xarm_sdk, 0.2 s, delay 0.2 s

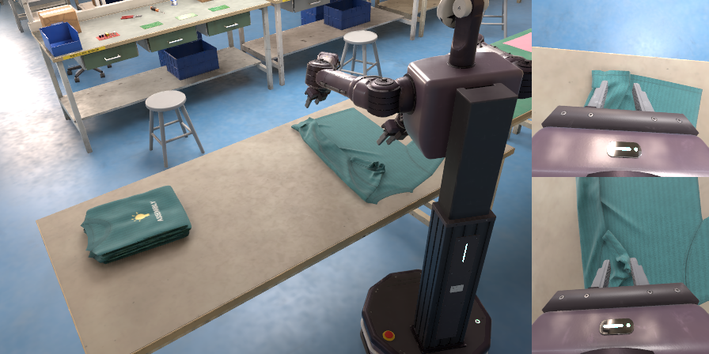R 322 118 135, 43 34 -84, 25 -93 -26, 35. L 729 321 129, 48 22 -85, 42 -91 0, 44. Base. Camera -1220 708 1147, 81 -6 -58, -13 -99 -8
right.set_servo_cartesian([322.3, 117.7, 135.2, -163.0, -28.9, 6.6])
right.set_gripper_position(274)
left.set_servo_cartesian([728.9, 321.1, 128.7, -179.8, -31.8, 24.7])
left.set_gripper_position(343)
base.move(0.0, 0.0, 0.0)

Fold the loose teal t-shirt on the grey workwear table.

right.set_servo_cartesian([318.8, 121.2, 106.0, -164.3, -26.5, 8.0])
left.set_servo_cartesian([729.0, 320.5, 129.0, -179.8, -31.8, 24.7])
